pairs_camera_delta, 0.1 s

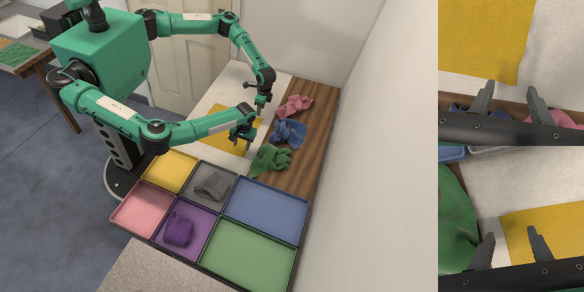R 105 -3 1196, 0 61 79, -91 -33 26, 50. L 215 -187 1337, 0 61 79, 42 -72 56, 50. Base. Camera 1013, 0 -61 -79

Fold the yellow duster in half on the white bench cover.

R: position x=-1 y=-7 z=-8 rotation rx=+0.0 ry=-0.1 rz=+0.1 | L: position x=-1 y=-6 z=-9 rotation rx=+0.0 ry=-0.1 rz=+0.1 | base forward=+0 left=+0 turn_left=+0.0
